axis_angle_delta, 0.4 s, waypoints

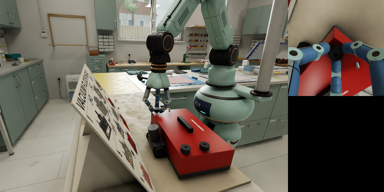R 461 183 105, 0 0 -100, -100 -8 0, 24, tips 0 -20 146, 17 10 146, -18 10 147. Base. Camera 690 705 353, -30 -90 -33, -95 31 2

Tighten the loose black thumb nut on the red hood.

position: 0.1 -0.1 -0.1; rotation: 0.00 0.00 -1.00 40.1; gripper: 0.6; thumb: 0.0 0.6 -0.1; index: -0.8 -0.4 -0.3; middle: 0.8 -0.5 -0.3
base: 0.0 0.0 0.0
